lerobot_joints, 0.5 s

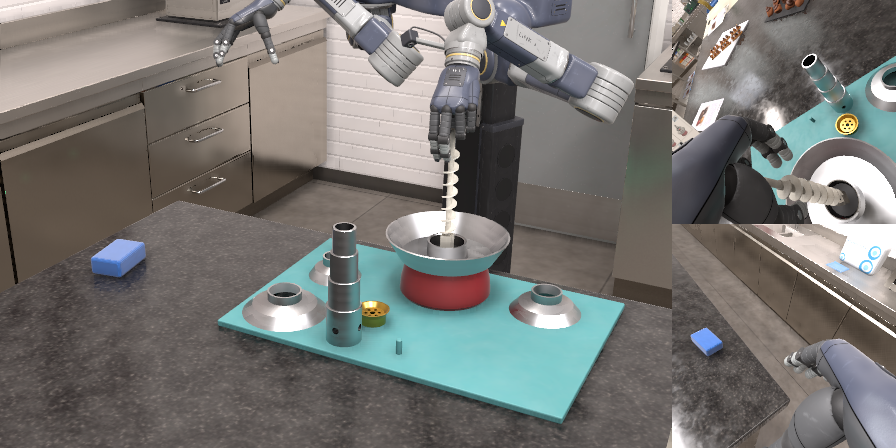R joints -58 90 48 114 -74 -99 -5, 473 -152 335, 24 34 -91, 82 -57 0, 96, tips 15 -12 123, 21 106 124, 4 106 125, -13 107 122, -28 104 102. L joints 77 91 -58 99 65 -99 43, 456 439 284, -5 4 -100, -86 -52 2, 44, tips 15 -17 124, 23 -76 125, 6 -77 126, -10 -40 65, -22 -39 59. Torso joints 630. Base. Camera 1536 1494 776, -57 -72 -39, -78 62 0
{"right_j1.pos": -57.7, "right_j2.pos": 90.4, "right_j3.pos": 47.8, "right_j4.pos": 113.8, "right_j5.pos": -74.4, "right_j6.pos": -98.7, "right_j7.pos": -5.2, "right_grip.pos": 100, "right_thumb_x.pos": 15.0, "right_thumb_y.pos": -12.0, "right_thumb_z.pos": 123.1, "right_index_x.pos": 21.1, "right_index_y.pos": 105.6, "right_index_z.pos": 124.2, "right_middle_x.pos": 4.0, "right_middle_y.pos": 106.2, "right_middle_z.pos": 125.3, "right_ring_x.pos": -12.5, "right_ring_y.pos": 106.7, "right_ring_z.pos": 121.6, "right_little_x.pos": -28.1, "right_little_y.pos": 104.4, "right_little_z.pos": 102.2, "left_j1.pos": 77.0, "left_j2.pos": 90.6, "left_j3.pos": -58.5, "left_j4.pos": 99.4, "left_j5.pos": 65.1, "left_j6.pos": -99.4, "left_j7.pos": 43.1, "left_grip.pos": 46, "left_thumb_x.pos": 15.3, "left_thumb_y.pos": -17.3, "left_thumb_z.pos": 124.4, "left_index_x.pos": 23.2, "left_index_y.pos": -76.4, "left_index_z.pos": 125.3, "left_middle_x.pos": 6.1, "left_middle_y.pos": -76.8, "left_middle_z.pos": 125.6, "left_ring_x.pos": -9.9, "left_ring_y.pos": -40.0, "left_ring_z.pos": 65.2, "left_little_x.pos": -21.6, "left_little_y.pos": -38.8, "left_little_z.pos": 59.0, "t1.pos": 629.8, "forward.pos": 0.0, "left.pos": 0.0, "turn_left.pos": 0.0}

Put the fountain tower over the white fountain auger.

{"right_j1.pos": -57.7, "right_j2.pos": 90.5, "right_j3.pos": 47.8, "right_j4.pos": 113.6, "right_j5.pos": -74.4, "right_j6.pos": -98.8, "right_j7.pos": -5.1, "right_grip.pos": 100, "right_thumb_x.pos": 14.9, "right_thumb_y.pos": -11.9, "right_thumb_z.pos": 123.1, "right_index_x.pos": 21.1, "right_index_y.pos": 105.6, "right_index_z.pos": 124.3, "right_middle_x.pos": 3.9, "right_middle_y.pos": 106.2, "right_middle_z.pos": 125.3, "right_ring_x.pos": -12.6, "right_ring_y.pos": 106.7, "right_ring_z.pos": 121.6, "right_little_x.pos": -28.2, "right_little_y.pos": 104.3, "right_little_z.pos": 102.2, "left_j1.pos": 70.2, "left_j2.pos": 98.2, "left_j3.pos": -59.8, "left_j4.pos": 98.4, "left_j5.pos": 64.2, "left_j6.pos": -99.3, "left_j7.pos": 66.3, "left_grip.pos": 50, "left_thumb_x.pos": 15.4, "left_thumb_y.pos": -15.7, "left_thumb_z.pos": 124.4, "left_index_x.pos": 23.2, "left_index_y.pos": -77.8, "left_index_z.pos": 125.3, "left_middle_x.pos": 6.1, "left_middle_y.pos": -78.1, "left_middle_z.pos": 125.6, "left_ring_x.pos": -9.9, "left_ring_y.pos": -40.1, "left_ring_z.pos": 65.5, "left_little_x.pos": -21.4, "left_little_y.pos": -38.7, "left_little_z.pos": 59.0, "t1.pos": 629.0, "forward.pos": 0.1, "left.pos": 0.0, "turn_left.pos": 0.0}
